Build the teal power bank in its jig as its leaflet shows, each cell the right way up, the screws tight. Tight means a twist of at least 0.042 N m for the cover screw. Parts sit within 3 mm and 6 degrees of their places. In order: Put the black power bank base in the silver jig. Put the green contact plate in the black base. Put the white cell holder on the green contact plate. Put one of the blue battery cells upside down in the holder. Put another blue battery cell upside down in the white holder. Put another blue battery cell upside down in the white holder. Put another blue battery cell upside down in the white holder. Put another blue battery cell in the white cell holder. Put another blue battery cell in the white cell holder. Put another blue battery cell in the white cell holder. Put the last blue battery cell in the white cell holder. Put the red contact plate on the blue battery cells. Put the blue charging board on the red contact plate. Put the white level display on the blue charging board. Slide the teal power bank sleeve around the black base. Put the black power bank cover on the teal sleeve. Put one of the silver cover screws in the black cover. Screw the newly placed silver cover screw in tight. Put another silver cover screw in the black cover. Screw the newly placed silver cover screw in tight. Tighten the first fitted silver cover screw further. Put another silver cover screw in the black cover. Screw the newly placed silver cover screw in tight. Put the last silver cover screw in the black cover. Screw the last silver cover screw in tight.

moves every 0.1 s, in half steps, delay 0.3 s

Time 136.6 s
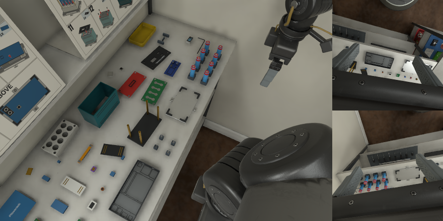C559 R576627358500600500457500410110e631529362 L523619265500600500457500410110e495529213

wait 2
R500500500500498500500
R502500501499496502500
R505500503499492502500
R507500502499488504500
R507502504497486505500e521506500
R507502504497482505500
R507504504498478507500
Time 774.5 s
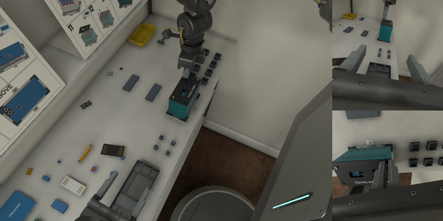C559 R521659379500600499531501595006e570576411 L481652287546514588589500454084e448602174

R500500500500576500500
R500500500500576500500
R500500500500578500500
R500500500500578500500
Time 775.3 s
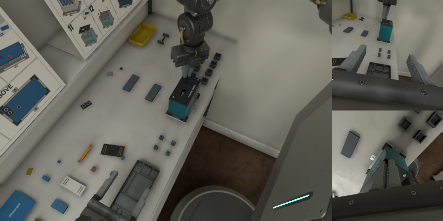C559 R522659380499600500596501529006e571578411 L481652287546514588589500454084e448602174

R500500500500578500500
R500500500500578500500
R500500500500576500500
R500500500500566500500
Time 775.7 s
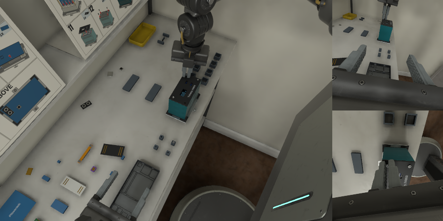C559 R522659380499600500597501474006e571579411 L481652287546514588589500454084e448602174

R500500500500536500500
hold
hold
R500500500500500500515e498490501
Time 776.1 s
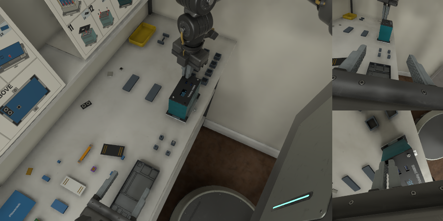C559 R522659379499600501570501429006e570579411 L481652287546514588589500454084e448602174

R500500500500500500507
hold
hold
hold
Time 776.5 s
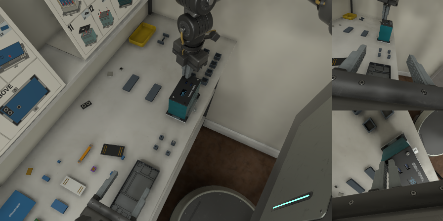C559 R522659379499600501566501425006e570578411 L481652287546514588589500454084e448602174

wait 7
R502498499e498490501
hold
hold
hold
